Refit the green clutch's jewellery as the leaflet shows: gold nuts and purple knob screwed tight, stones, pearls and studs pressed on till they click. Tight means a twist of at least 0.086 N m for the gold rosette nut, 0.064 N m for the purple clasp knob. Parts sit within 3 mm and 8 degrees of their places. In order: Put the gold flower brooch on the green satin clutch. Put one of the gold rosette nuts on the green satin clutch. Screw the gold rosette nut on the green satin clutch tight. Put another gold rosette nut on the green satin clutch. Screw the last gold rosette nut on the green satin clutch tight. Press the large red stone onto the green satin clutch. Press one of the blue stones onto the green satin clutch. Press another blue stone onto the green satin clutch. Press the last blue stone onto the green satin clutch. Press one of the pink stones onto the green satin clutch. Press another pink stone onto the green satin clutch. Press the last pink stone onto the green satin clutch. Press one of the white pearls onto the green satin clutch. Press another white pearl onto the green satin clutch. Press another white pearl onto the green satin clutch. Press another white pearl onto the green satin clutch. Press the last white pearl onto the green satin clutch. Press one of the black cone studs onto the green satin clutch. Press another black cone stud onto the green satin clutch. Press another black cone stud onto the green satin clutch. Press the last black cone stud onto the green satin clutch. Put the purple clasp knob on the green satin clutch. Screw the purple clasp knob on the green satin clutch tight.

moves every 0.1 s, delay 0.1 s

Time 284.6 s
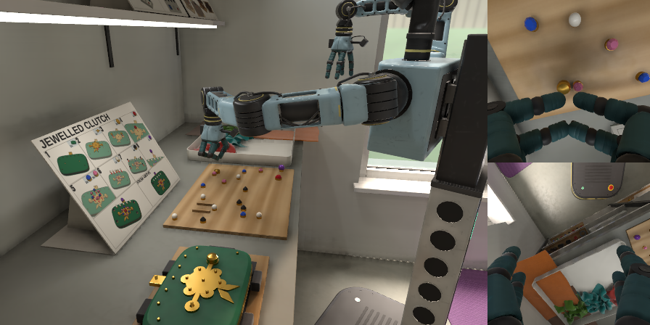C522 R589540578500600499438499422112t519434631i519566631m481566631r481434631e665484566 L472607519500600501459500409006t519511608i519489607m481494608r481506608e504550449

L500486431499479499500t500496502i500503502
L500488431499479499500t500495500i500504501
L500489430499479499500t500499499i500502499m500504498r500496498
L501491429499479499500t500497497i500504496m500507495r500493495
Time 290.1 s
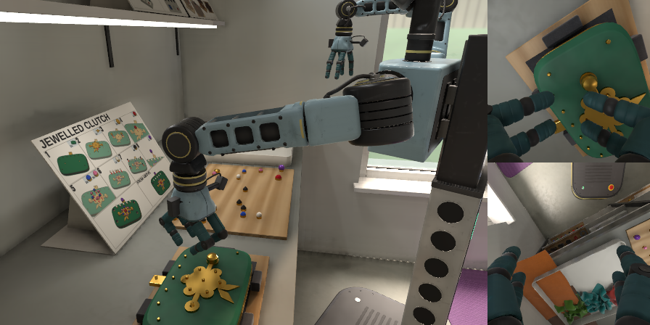C522 R588540577500600500438499422112t519434631i519566631m481566631r481434631e664484566 L474601389500600500574500432028t519522609i519478609m481478610r481522610e547530372

L497501561500524500500
L497501562500524500500
L498501561500524500500
L499501562501525500500
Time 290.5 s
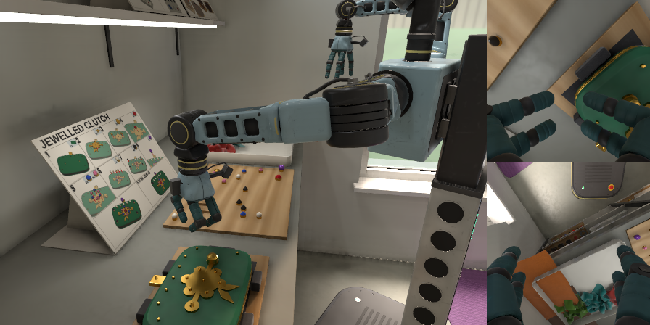C522 R588540577500600499438499422112t519434631i519566631m481566631r481434631e664484566 L473602409500600500552500415028t519522609i519478609m481478610r481522610e540532375

L500502562501525500500
L501503562501525500500
L501503561501524500500
L500503561501525500500
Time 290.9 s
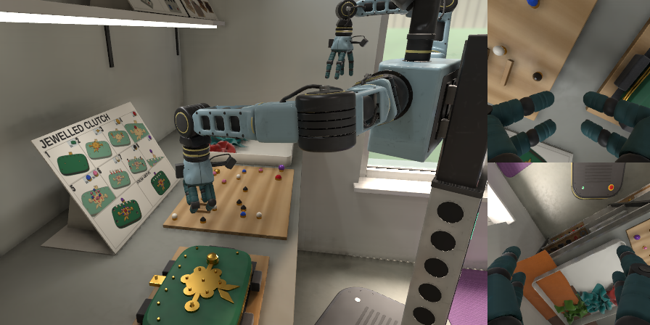C522 R588540577500600499438499422112t519434631i519566631m481566631r481434631e664484566 L472603429501600500527500404028t519522609i519478609m481478610r481522610e530536381

L500503561501525500500e468513531
L500503562500525501500e468512534
L500504562500524501500
L500504562500524501500
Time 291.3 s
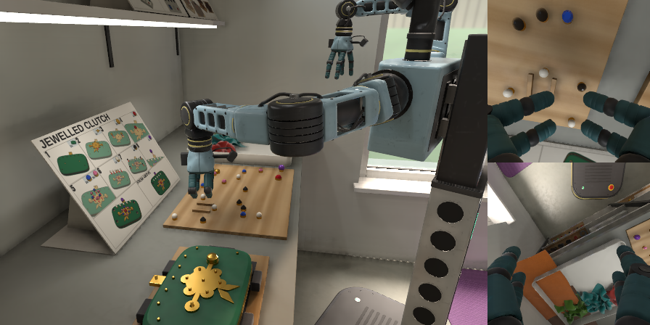C522 R588540577500600500438499422112t519434631i519566631m481566631r481434631e664484566 L472604449501600500499500400028t519522609i519478609m481478610r481522610e520541390

L501503561501524500500
L501503561501525500500
L501503561501525500500
L501503561501525501500
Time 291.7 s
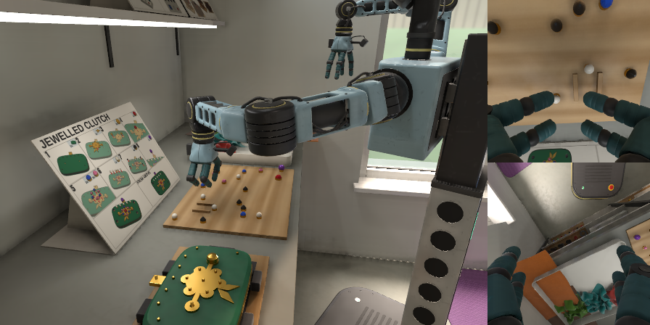C522 R588540578500600499438499422112t519434631i519566631m481566631r481434631e664484566 L471606469502600500472500404028t519522609i519478609m481478610r481522610e511545404

L501504561501524501500e483506551
L503505561501524501500
L503506561500524501500
L504507561500525501500
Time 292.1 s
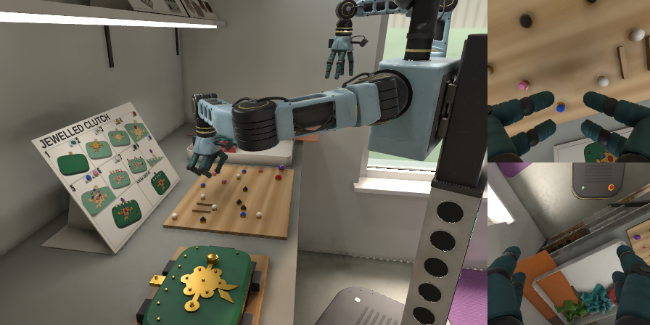C522 R588540578500600499438499422112t519434631i519566631m481566631r481434631e664484566 L471607489502600500447501415028t519522609i519478609m481478610r481522610e505548420

L503508560500525501500
L503510559501525501500
L502511557501524501500
L502514550501520501500
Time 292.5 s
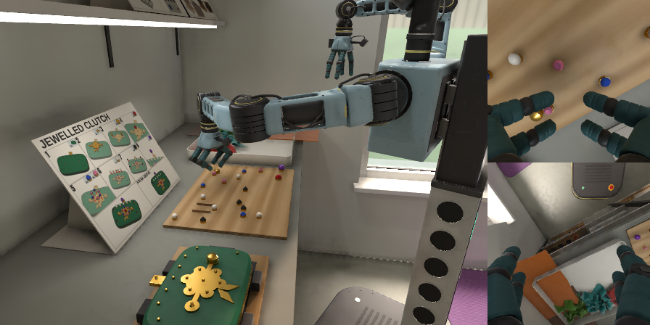C522 R588540578500600499438499422112t519434631i519566631m481566631r481434631e664484565 L472610509502600499425500434028t519522609i519478609m481478610r481522610e503550440

L503515541501515501500
L502517528501509501500
L502516517
L500512507
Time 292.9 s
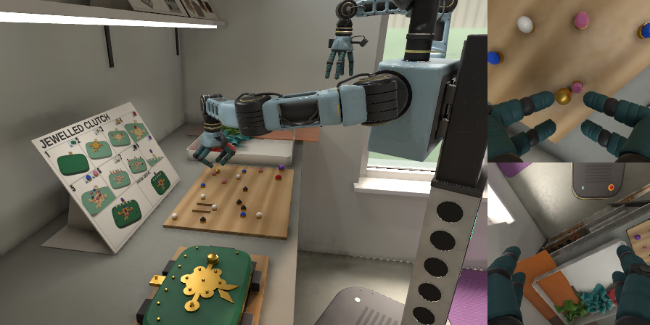C522 R589540578500600499438499422112t519434631i519566631m481566631r481434631e665484565 L473615524502600499414501449028t519522609i519478609m481478610r481522610e506551456

L500506502
hold
hold
hold
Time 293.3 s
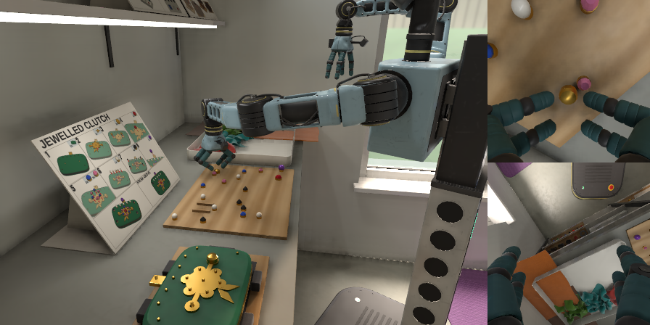C522 R589540578500600499438499422112t519434631i519566631m481566631r481434631e665484565 L473618526501600499413501451028t519522609i519478609m481478610r481522610e508553458

hold
hold
hold
L500499498
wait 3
L502499501500507500500
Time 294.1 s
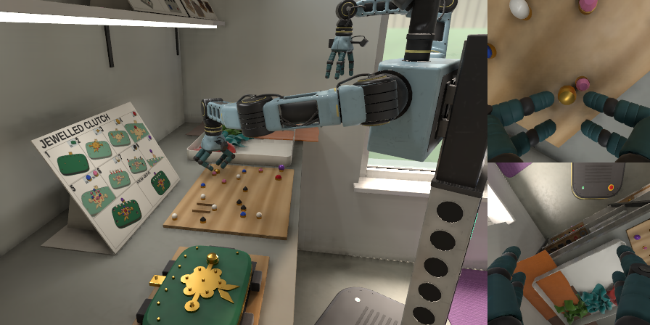C522 R589540578500600499438499422112t519434631i519566631m481566631r481434631e665484565 L472618526501600500413500450028t519522609i519478609m481478610r481522610e507553458

L503499502500514500500
L504500503500521500500
L504500503500523500500
L504501502500525500500
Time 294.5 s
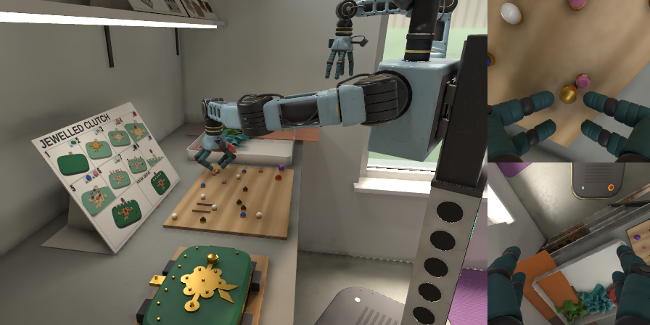C522 R589540578500600499438499422112t519434631i519566631m481566631r481434631e665484565 L473618527501600499407501464028t519522609i519478609m481478610r481522610e508553459

L504501502500524500500
L504502502500522500500
L503503501500519500500
L503504500500513500500
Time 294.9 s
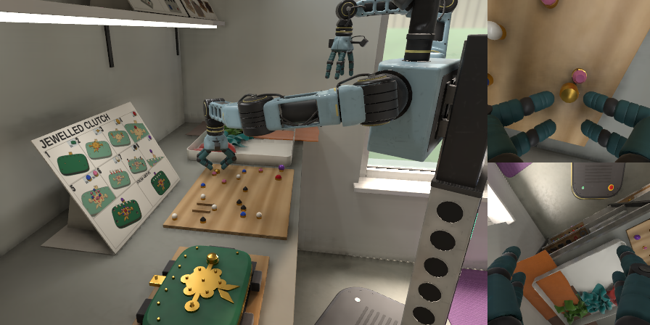C522 R589540578500600499438499422112t519434631i519566631m481566631r481434631e665484565 L474618527501600499401501490028t519522609i519478609m481478610r481522610e508553459

L502505500
L501505499
L501504499
hold
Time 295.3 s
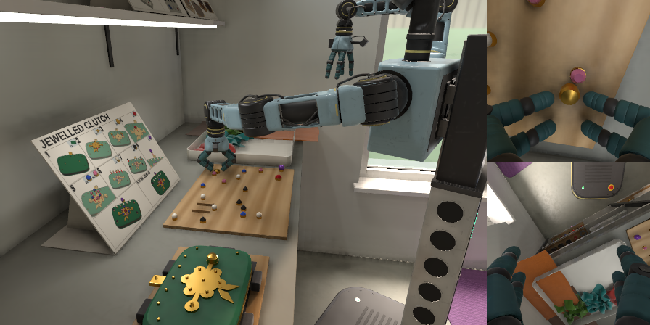C522 R589540578500600499438499422112t519434631i519566631m481566631r481434631e665484565 L475620528501600499400501499028t519522609i519478609m481478610r481522610e508553460

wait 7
L500500499
L500501499
L500502499
L501502500
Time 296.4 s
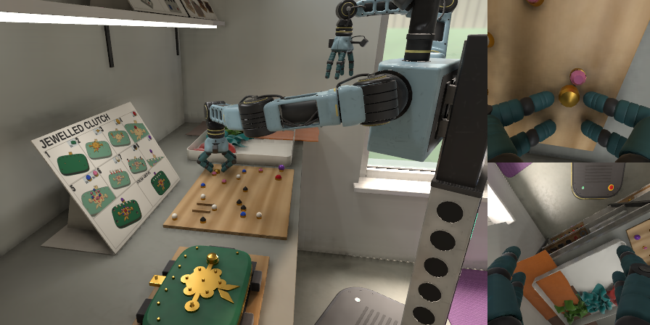C522 R589540578500600499438499422112t519434631i519566631m481566631r481434631e665484565 L475621528501600499400501498028t519522609i519478609m481478610r481522610e508554460

L501502500
hold
Lr500501500
Lm500499500
hold
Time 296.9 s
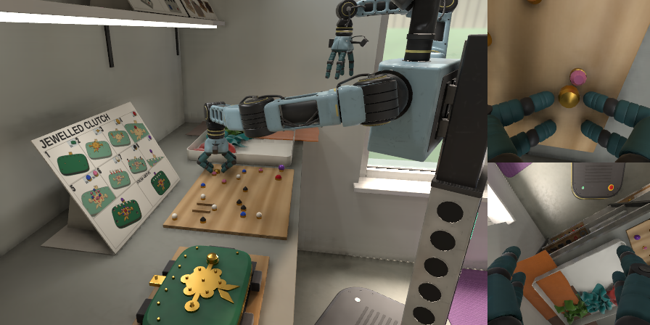C522 R589540578500600499438499422112t519434631i519566631m481566631r481434631e664484565 L475621528501600499400501498027t519522609i519478609m481478609r481522609e509554460

Lm500499500
Lr500501500
hold
Lm500499500
hold
Lt500501500
Lr500501501
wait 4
L501500498m500501500
Lt500500501
hold
hold
hold
Lt500495500i500505500m500505500r500495500
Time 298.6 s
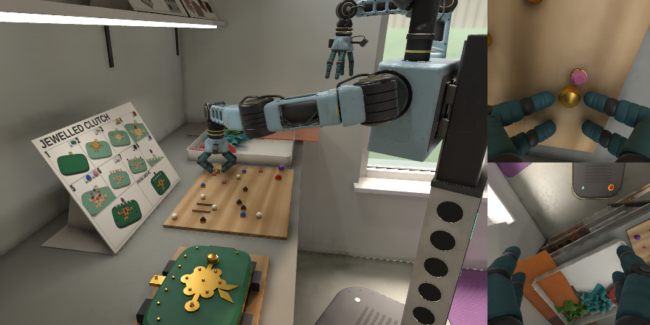C522 R589540578500600499438499422112t519434631i519566631m481566631r481434631e665484565 L475621528501600499400501498028t519522609i519478609m481478609r481522609e508554460

hold
Lt500495500i500505500r500495500
Lt500495500i500505500m500505500r500495500
Lt500499500i500501500m500505500r500495500
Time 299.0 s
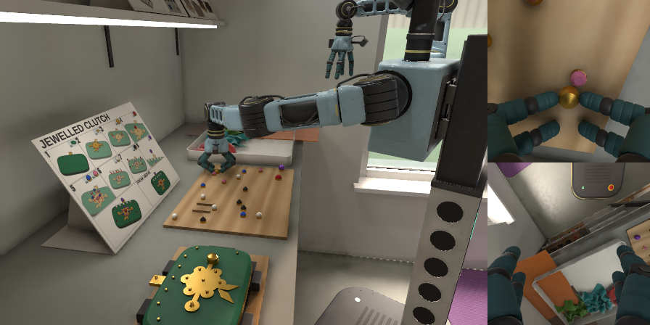C522 R589540578500600499438499422112t519434631i519566631m481566631r481434631e664484565 L475621528501600499400501498019t519517609i519482609m481483609r481518609e508554460

Lt500501500r500495500
Li500500499m500505500r500495500
Lm500505500r500495500
Lr500495500
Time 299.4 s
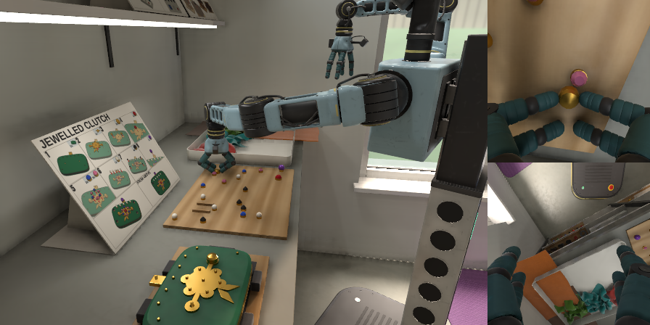C522 R589540578500600499438499422112t519434631i519566631m481566631r481434631e664484565 L475621528501600499400501498019t519518609i519482609m481488609r481512609e508554460

Lm500505500r500495500
Lm500505500r500495500
Lm500501500r500499500
Lt500497499i500504498m500502498r500498498
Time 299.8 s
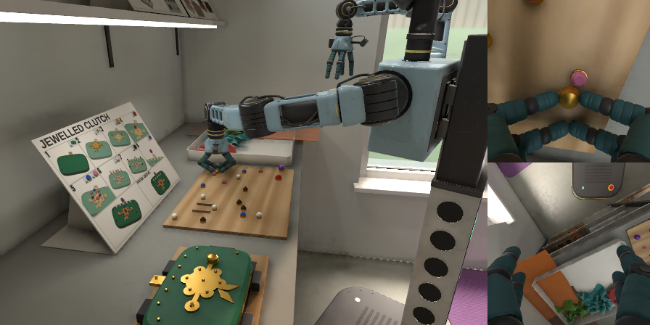C522 R589540578500600499438499422112t519434631i519566631m481566631r481434631e664484565 L475621528501600499400501498018t519517609i519483609m481493608r481507609e508554460

Lt500495497i500508495m500505495r500495495
Lt500493496i500510494m500508493r500492493
Lm500507494
Li500509495m500507495
L501497499
L501495498
L501493499
L500492499
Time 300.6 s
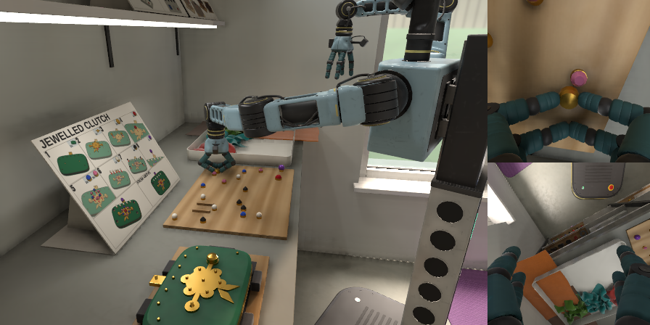C522 R589540578500600499438499422112t519434631i519566631m481566631r481434631e665484565 L475621528501600499400501498015t519516608i519484608m481495607r481506607e508554460

hold
hold
hold
hold
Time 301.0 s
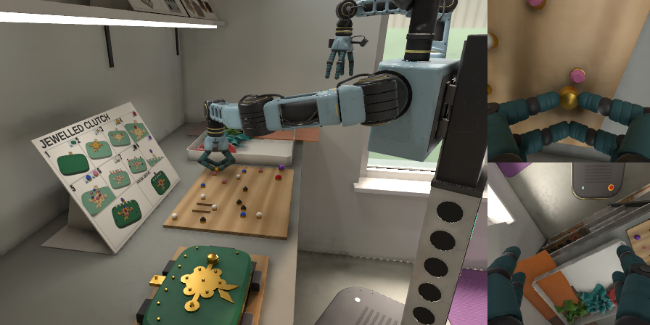C522 R589540578500600499438499422112t519434631i519566631m481566631r481434631e665484565 L475619528501600499400501498015t519516608i519484608m481495607r481506607e508553460

L501499499
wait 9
L501497499
L501495499
L501491499
L501490499
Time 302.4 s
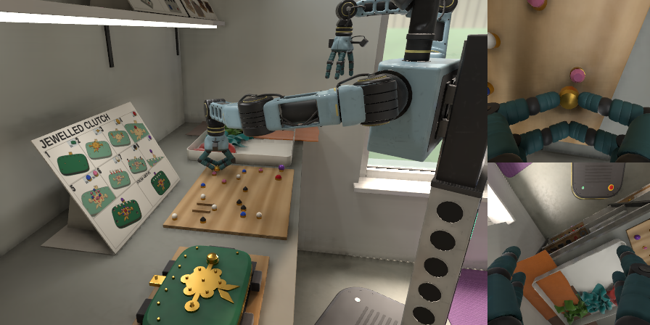C522 R588540578500600499438499422112t519434631i519566631m481566631r481434631e665484565 L475618528501600499400501498015t519516608i519484608m481495607r481506607e508553459

L501489497
L501490494
L501489489
L500489483
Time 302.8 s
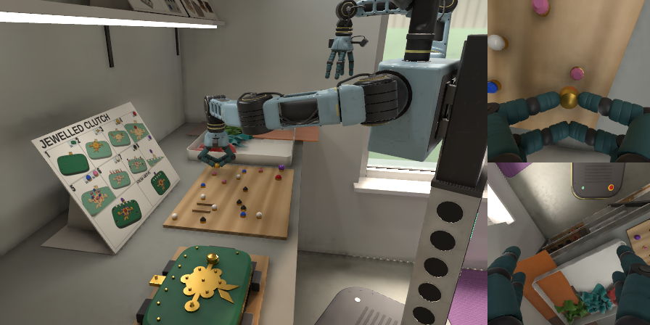C522 R589540578500600499438499422112t519434631i519566631m481566631r481434631e665484565 L475615527501600499400501498015t519516608i519484608m481495607r481506607e507551458

L500489476500498500500
L500489469500496500500
L500489462500489500500t500497499i500504498m500508495r500491495
L499489456500483500500t500499503i500500505m500501502r500498502
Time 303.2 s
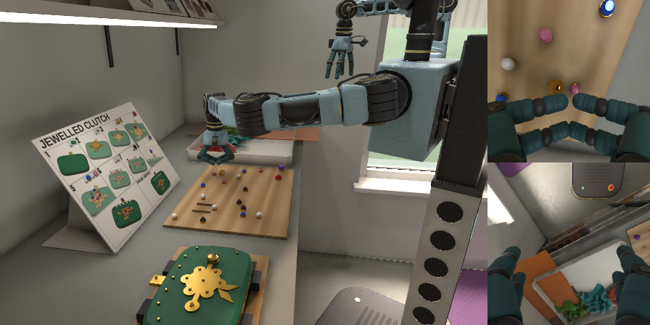C522 R589540578500600499438499422112t519434631i519566631m481566631r481434631e665484566 L475612519500600499400500496002t519511605i519492604m481495607r481506607e505550450

L499489453500478499500t500499504i500500506
L499490451500476499500t500498503i500501505m500502501
L498490451500475499500t500496501i500503502r500498499
L497491450500474499500t500495500i500504500
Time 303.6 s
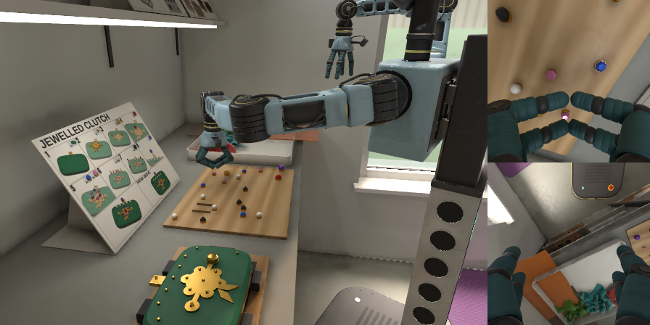C522 R588540578500600499438499422112t519434631i519566631m481566631r481434631e665484566 L474608504500600500404500473000t519509609i519493609m481493610r481506610e503549435

L497492449500474499500t500499499i500502498m500504497r500496497
L498493448499474499500t500497497i500506495m500508494r500492494
L499493447499474499500t500495495i500509492m500511491r500489491
L500493447499474499500i500509493m500511491r500489491
